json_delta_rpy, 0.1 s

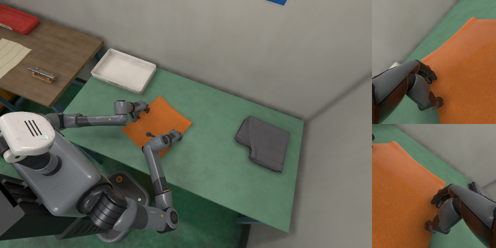R 513 -111 25, 1 0 -100, 100 -1 1, 47, tips 17 15 124, 26 79 124, 6 78 125, -15 79 121. L 519 143 24, 0 0 -100, -100 0 0, 47, tips 17 -15 123, 26 -79 125, 6 -79 125, -15 -79 121. Base. Camera 178 -403 1162, 38 24 -90, 65 -75 8

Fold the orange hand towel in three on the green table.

{"right": {"position": {"x": 0.6, "y": -0.6, "z": -1.2}}, "left": {"position": {"x": -0.1, "y": 0.5, "z": -1.8}}}
